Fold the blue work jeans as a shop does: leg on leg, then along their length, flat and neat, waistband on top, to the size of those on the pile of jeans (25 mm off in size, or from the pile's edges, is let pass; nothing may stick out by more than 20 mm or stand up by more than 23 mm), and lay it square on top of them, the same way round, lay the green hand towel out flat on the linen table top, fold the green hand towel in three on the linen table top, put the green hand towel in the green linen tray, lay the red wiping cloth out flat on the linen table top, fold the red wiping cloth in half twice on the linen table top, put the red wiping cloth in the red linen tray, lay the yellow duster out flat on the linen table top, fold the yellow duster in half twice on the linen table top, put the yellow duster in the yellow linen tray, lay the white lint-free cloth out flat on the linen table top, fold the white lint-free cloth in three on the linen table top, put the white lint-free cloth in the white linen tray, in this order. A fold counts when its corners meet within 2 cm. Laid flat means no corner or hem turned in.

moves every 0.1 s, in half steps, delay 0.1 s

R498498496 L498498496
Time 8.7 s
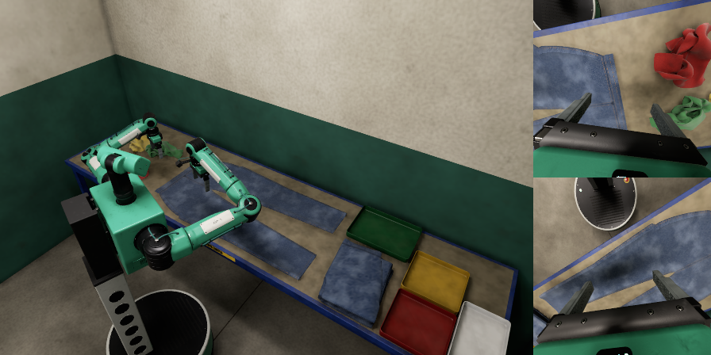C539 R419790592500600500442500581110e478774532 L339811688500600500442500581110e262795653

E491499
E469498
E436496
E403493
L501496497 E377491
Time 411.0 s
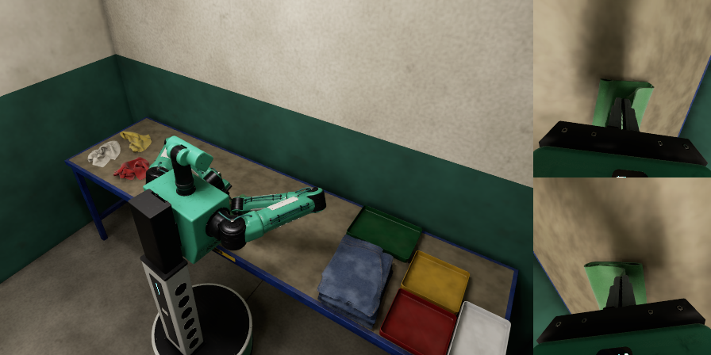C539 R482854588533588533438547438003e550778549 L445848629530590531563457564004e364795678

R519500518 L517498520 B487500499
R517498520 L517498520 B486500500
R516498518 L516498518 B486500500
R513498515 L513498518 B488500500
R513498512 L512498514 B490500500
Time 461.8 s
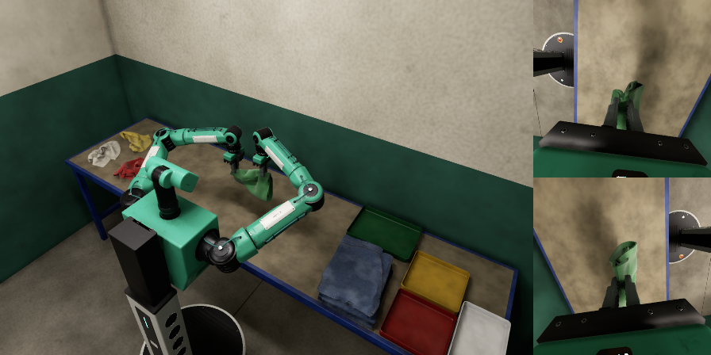C539 R494776593501600500443501418011e541742516 L458789614499600501557500582014e370754636

R473466460e500482486 L494516446
R481476472e500490490 L496512462
R490488485 L498508480
hold
hold
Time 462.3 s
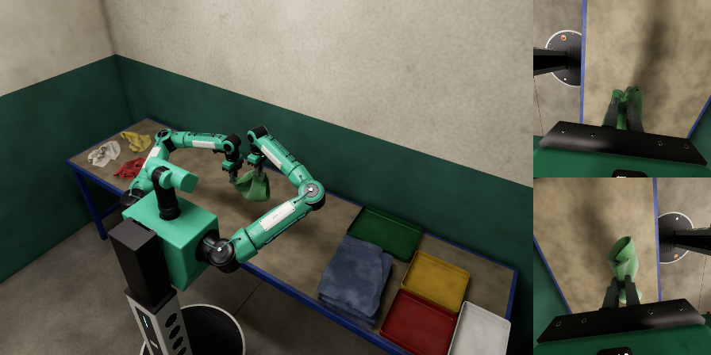C539 R489770586501600500443500418011e541737512 L457793604499600500557500582014e372756636

hold
L499498498499502498516
hold
L499498498500500500500
hold
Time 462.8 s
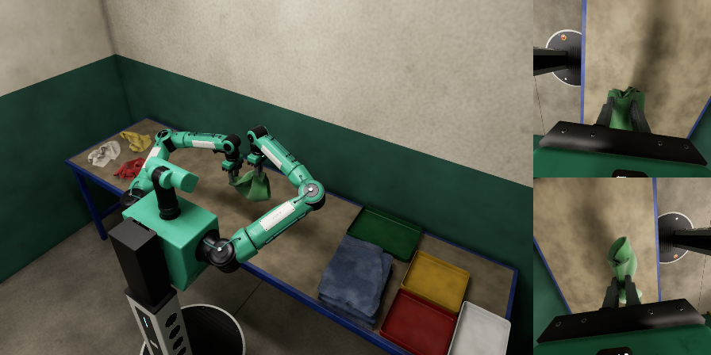C539 R489770586500600500443500418011e541737512 L457793604500600500557500582030e372756636

L498498497502500499515
Le499494498
L497498499500500500505
L496494501
L492490503
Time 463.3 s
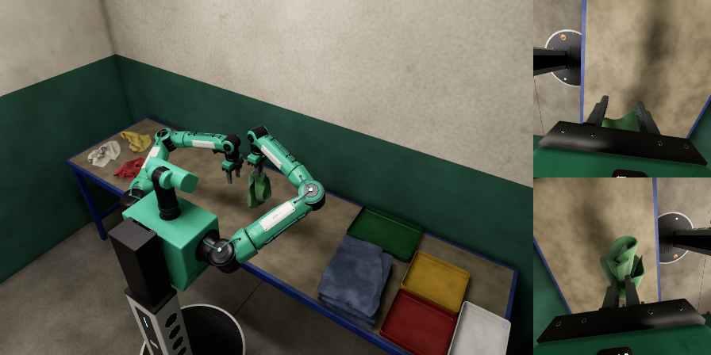C539 R489770586500600500443500418011e541737512 L457793604500600500557500582050e372755636

L492490503
hold
hold
hold
L491496504497492495500
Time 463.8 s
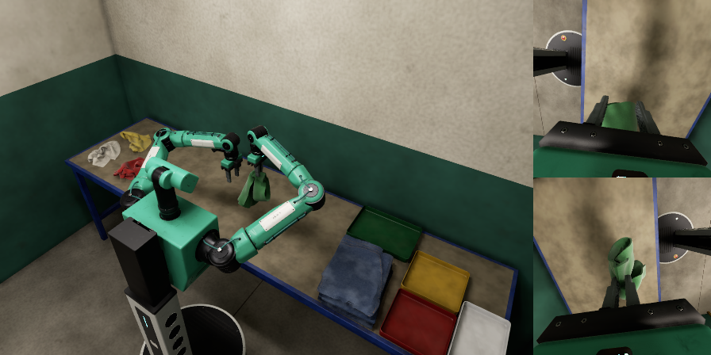C539 R489770586500600500443500418011e541737512 L456791605500600500557500582050e371754636

L481492508492484491500
L473490514488478489500
L468488517485474486500
L468490517484470484500
L471494515484470484500
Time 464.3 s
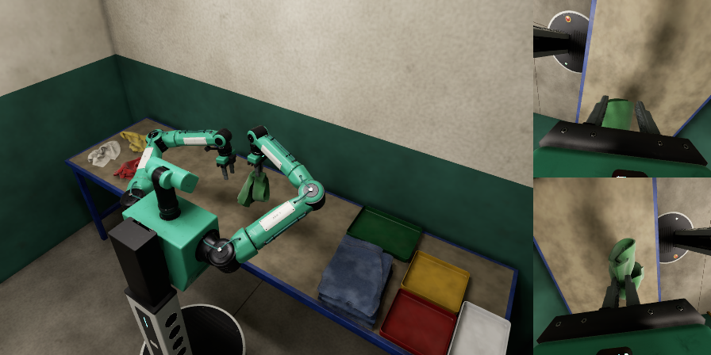C539 R489770586500600500443500418011e541737512 L451790608511599491541504591050e360757638

L475500510484472487500
L480506506480474489500
L485510503475476493500
L488512501472476495500
L492514498472478495500e467526498
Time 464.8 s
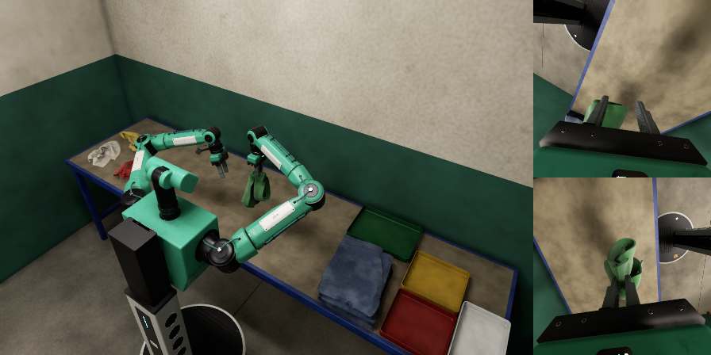C539 R489770586500600500443500418011e541737512 L445791611524594477518519597050e345764638

L493516497472478495500e466524497
L495518496469478494500
L496520498469476494500
L496520498472476495500
L495520496472478495500
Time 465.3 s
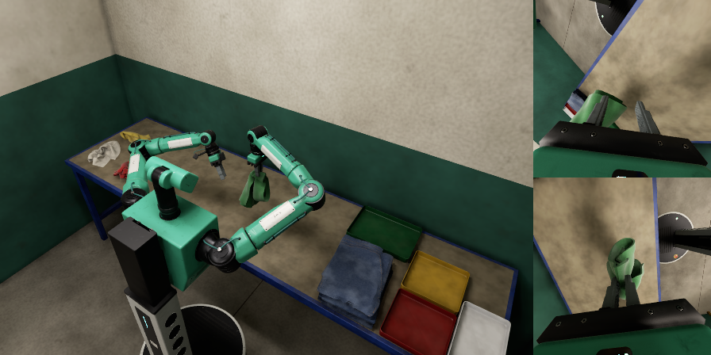C539 R489770586500600500443500418011e541737512 L444796611536584459499544590050e335772637

L494520499472478495500
L494520499472478495500
L496520498472478495500
L496518498472478495500
L496518498472478495500
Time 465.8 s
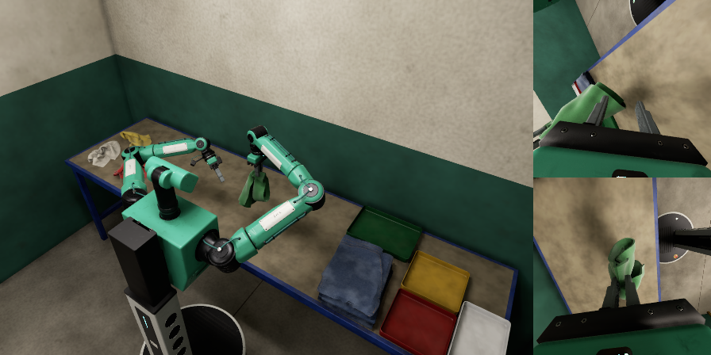C539 R489770586500600500443500418011e541737512 L443802611549570448484566573050e325780634

L497518499471478496500
L496518501472478495500
L496518501472476495500
L496518501472476495500
L497518502472478495500
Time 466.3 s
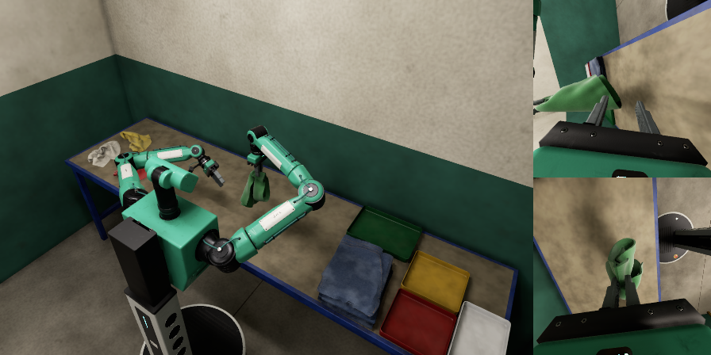C539 R489770586500600500443500418011e541737512 L442807612564552443475584548050e316787630

L497518502472478495500
L497518502472478495500e474514484
L497514502478482496500
L498508501483488497500
L499504498492494498500
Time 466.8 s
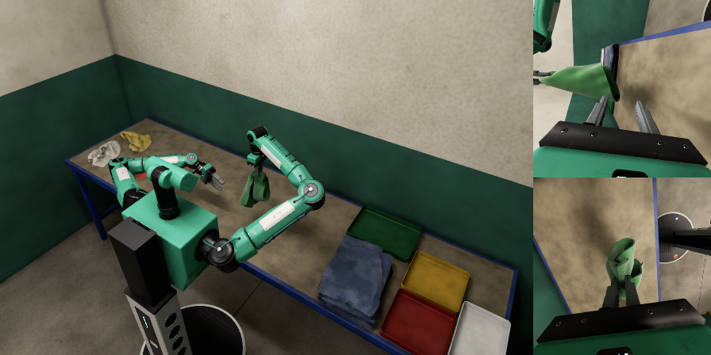C539 R489770586501600500443500418011e541737512 L441812613576536446472593522050e308791625

hold
hold
hold
hold
L501498494
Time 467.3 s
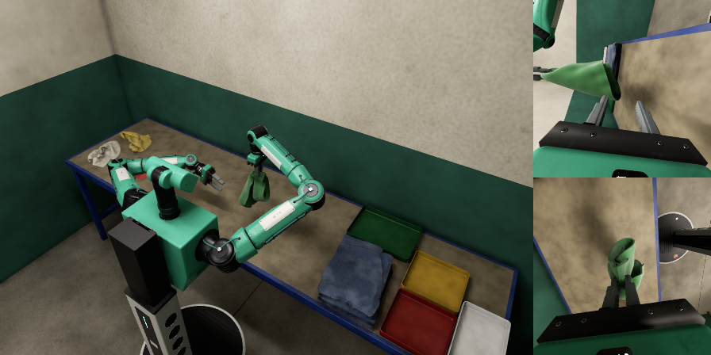C539 R489770586500600500443500418011e541737512 L440813613577534446472594519050e307792624

hold
hold
hold
hold
hold
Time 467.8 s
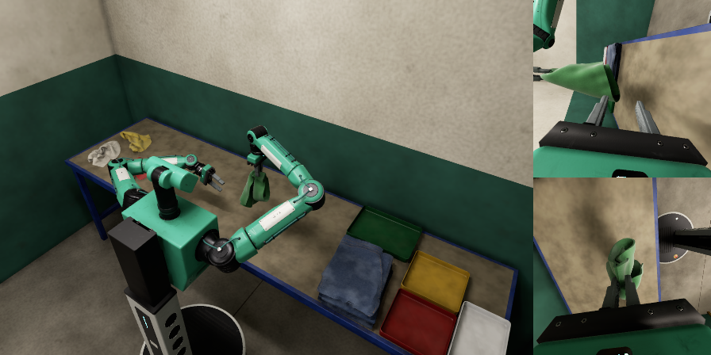C539 R489770586501600500443500418011e541737512 L441813613577534446472594520050e307792624

hold
hold
hold
hold
hold
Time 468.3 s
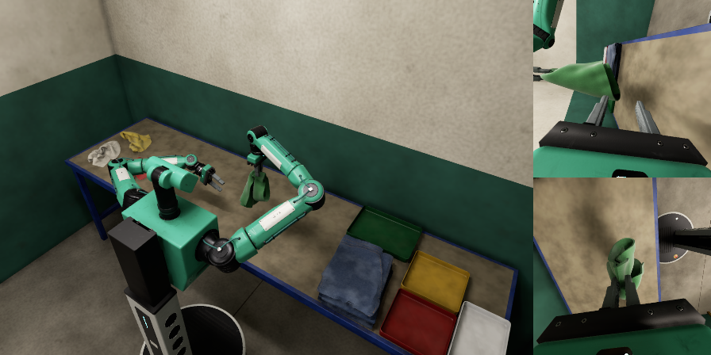C539 R489770586501600500443500418011e541737512 L441813613577534446472594520050e307792624

hold
hold
hold
hold
hold
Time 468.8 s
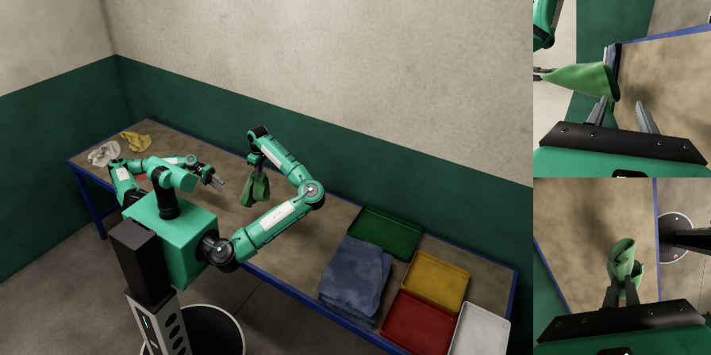C539 R489770586501600500443500418011e541737512 L441813613577534446472594520050e307792624

hold
hold
hold
hold
hold
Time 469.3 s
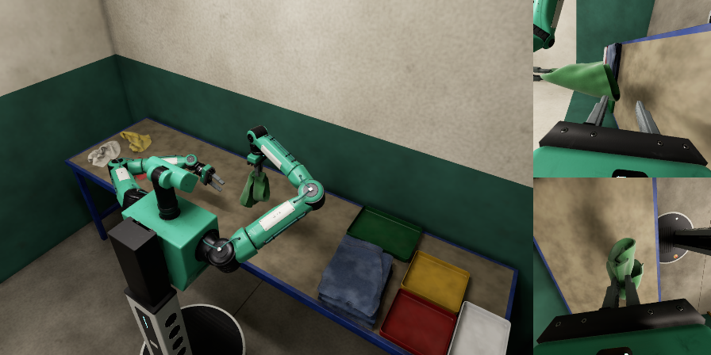C539 R489770586501600500443500418011e541737512 L441813613577534446472594520050e307792624

hold
hold
hold
hold
hold
hold
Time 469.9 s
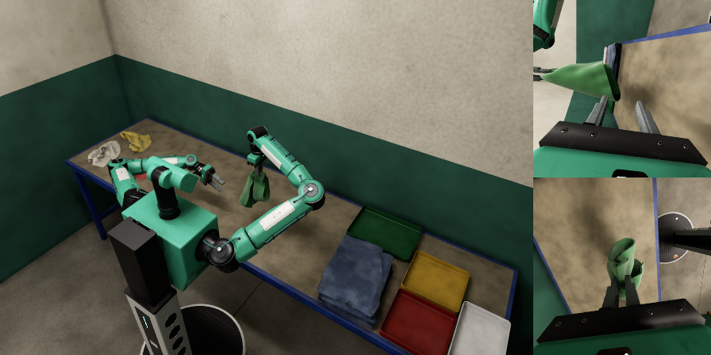C539 R489770586501600500443500418011e541737512 L441813613577534446472594520050e307792624

hold
hold
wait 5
R500496500501508502500 L502496496494496499500
R499492503501514502500 L505492497487494499503
R499490506500520500500 L508490497482492498500
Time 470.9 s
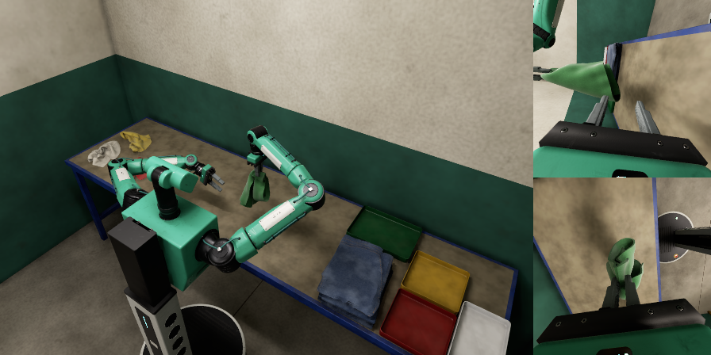C539 R489770586500600500441500419011e541737512 L441812613578533447472594518050e307792624

R500488507500524500500 L511490498478490496495
R501488509500526500500 L511490498477488494500
R501488509500528500500 L512488499477488494500
R500488507500528500500 L511488498478490496500e503530493
R500488507502528499500 L511490498478490496500e503540491
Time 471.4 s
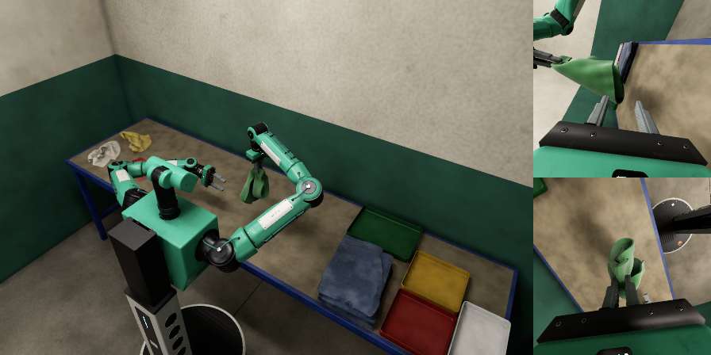C539 R489768589500600499425500434011e539735514 L443810613584520449475597496048e306796623

R501488509502526499500 L511490498476488497500e502540489
R501488509501526502500 L511490498476488497503e504540488
R501488509501528502500 L511490498478488496500e503540486
R501490509500526500500 L511490498477490494497e504540485
R500490507500526500500 L509490499477490494500e504542485
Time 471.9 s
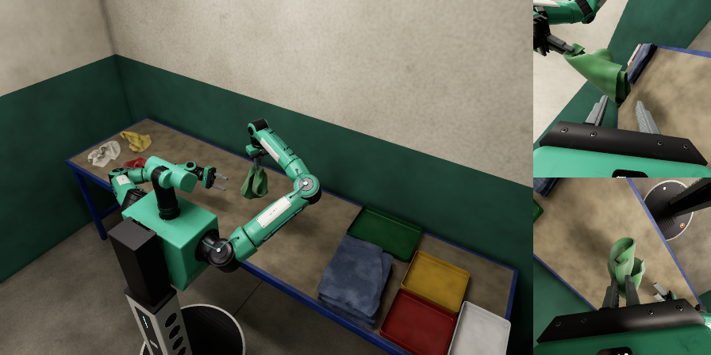C539 R489765592500600500411500455011e537732515 L446808613589507455479594472051e306806620

R500488507500528500500 L510490500478488496500e504542485
R502488506500526500500 L510490500478488496500e506544484
R503486508500526500500 L510488500476488497500e506544481
R501488509502528499500 L509490499475490495500e508544480
R500490510502528499500 L509490499477490494503e510542479
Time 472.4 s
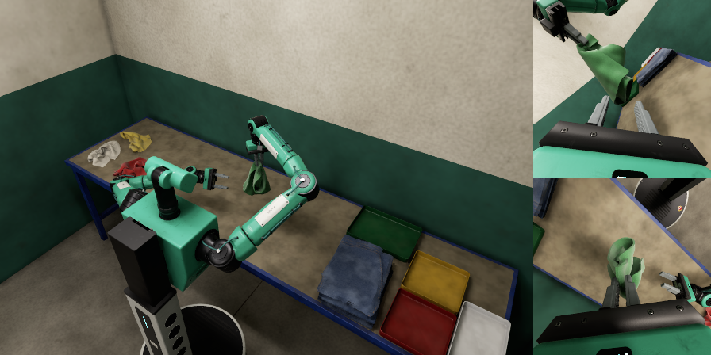C539 R490762595500600499402500478011e534729516 L449805614593494464487586451046e306817615

R500490507501526502500 L510492500478488496500e510542479
R502488506501526502500 L510492500478488496500e511542480
R503488508500526500500 L509490499478488496496e511540480
R500488507500526500500 L509490499476488497494e512536479
R498488508500526500500 L510490500475490495500e514536478
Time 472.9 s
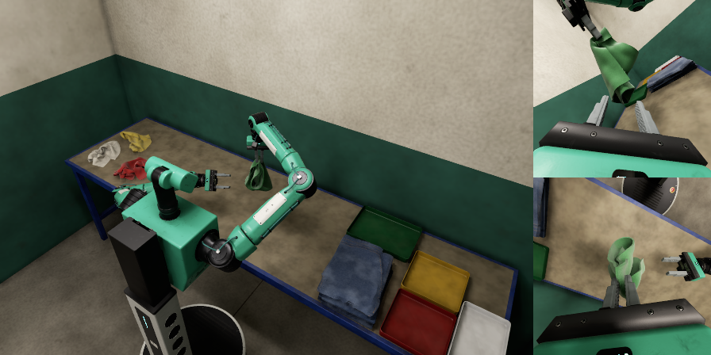C539 R490760598500600500400500503011e532726518 L451803615596484477496573432045e308827610

R500488507502528499500 L508490502477490494500e514534481
R501490509502528499500 L508492502478488496500e513530484
R503488508500526500500 L507492500478488496500e513524487
R501488509500526500500 L509492499476488497500e510518490
R500488507500526500500 L507492500476490497503
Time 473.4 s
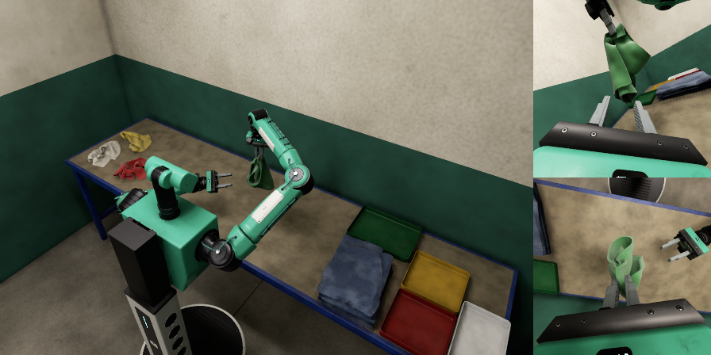C539 R490757601500600500404500528011e529723519 L453801616597476491507556418043e311835605

R500488507501526502500 L507492500478490496500
R500488507501526502500e487488506 L508492502478488496495
R501490509502526499500 L508492502478488496500
R500488507502526499500 L508492502478490496500
R500488507500528500500 L508494502476490497500
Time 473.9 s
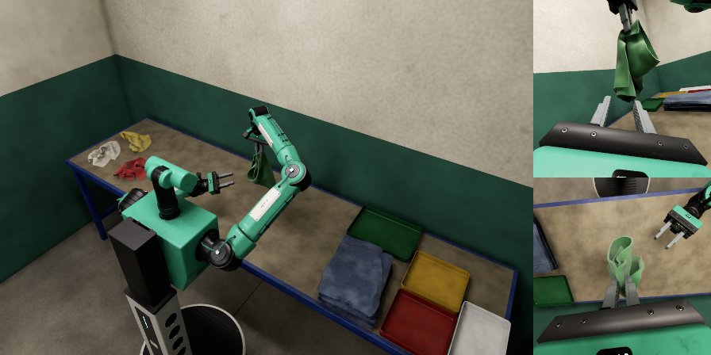C539 R490754604500600500414500551011e526720521 L456800617596472507517537409041e313837604

R501488509500528500500 L508494502476488497500e515498511
R501490509500526500500 L507494500476488497500e517500510
R500488507500526500500 L506492498478488496503e517504508
R500488507502526499500 L507494500477488494500e521508505
R500488507502526499500 L507494500478490496500e524510503
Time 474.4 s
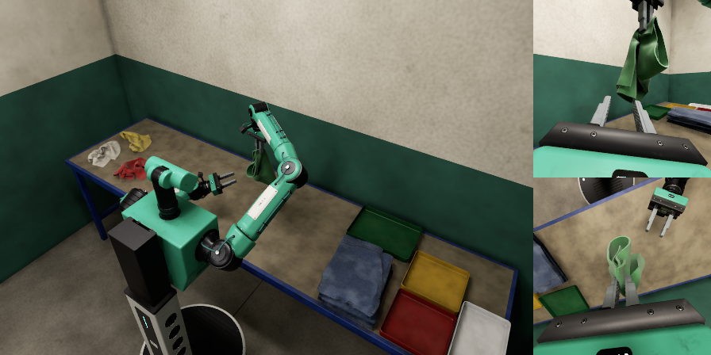C539 R490752607500600500429500571011e522718523 L458799618593473523528515405042e316838606

R502490506500522500500 L507494500482492498496e521508502
R501492504501516502500 L504496499487494499500e517506503
L502498499494496499500e508504502
L501498497
L499496496500500500500
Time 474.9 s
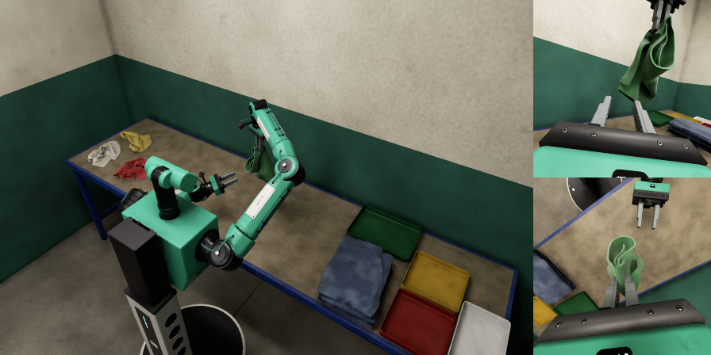C539 R490750610500600500442500581011e520717524 L459798618591474533535500406040e321839606

hold
hold
hold
hold
hold
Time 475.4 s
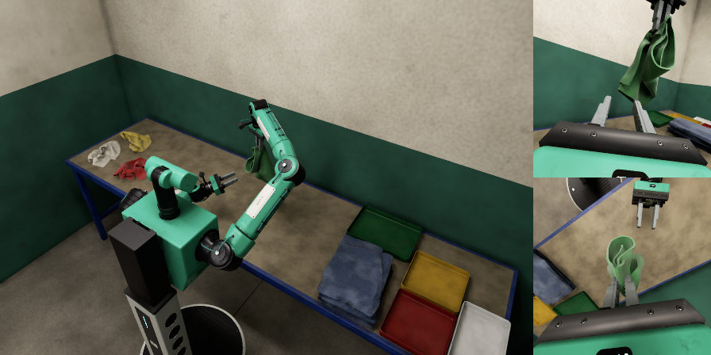C539 R490750610500600500442499581011e520717524 L459798618591474533535500406040e321839606

hold
hold
hold
hold
hold
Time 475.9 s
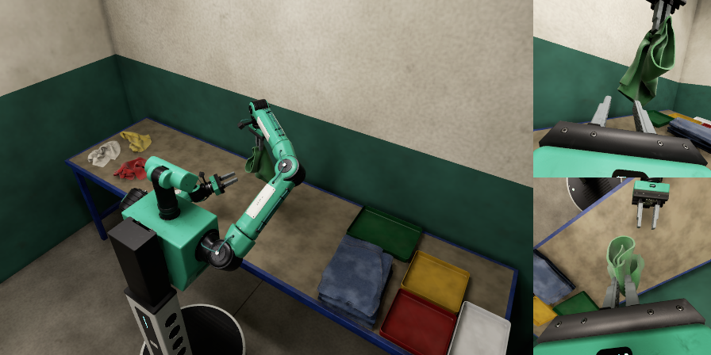C539 R490750610500600500442499581011e520717524 L459798618591474533535500406040e321839606

hold
hold
hold
hold
hold
